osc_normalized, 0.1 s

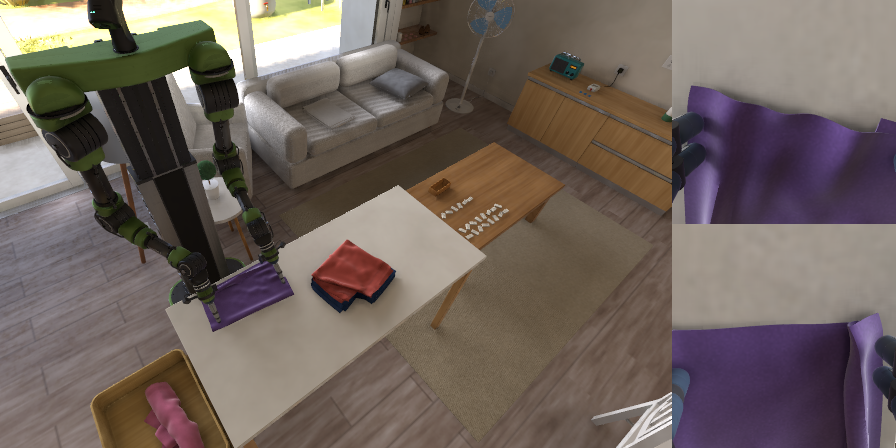R 376 -101 804, -11 1 -99, -99 5 11, 126, tips 0 -76 145, 12 69 146, -12 69 147. L 367 195 795, -4 0 -100, 100 7 -4, 126, tips 0 85 141, 12 -62 146, -12 -62 147. Base. Camera 1217 -205 2140, -49 45 -75, 62 78 5

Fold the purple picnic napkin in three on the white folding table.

[0.026, 0.003, 0.000, 0.000, 0.000, 0.000, -0.99, 0.000, 0.000, 0.000, 0.000, 0.000, 0.000, 0.000, 0.000, 0.000, 0.000, 0.000, 0.000, 0.000, 0.000, 0.000, -0.99, 0.000, 0.000, 0.000, 0.000, 0.000, 0.000, 0.000, 0.000, 0.000, 0.000, 0.000, 0.000]
